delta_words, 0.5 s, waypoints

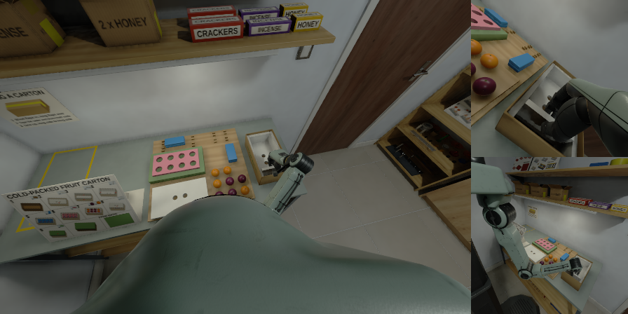R 209 767 425, 0 100 -1, -28 1 96, 11, tips 19 41 148, 28 71 150, 6 71 149, -16 70 146. Base. Head -12 57. Camera 871, 0 84 54, 100 0 0

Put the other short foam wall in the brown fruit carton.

R down 9 tipaway 0 close 11t500509497i500494498m500497499r499499500 B500500500 E499500
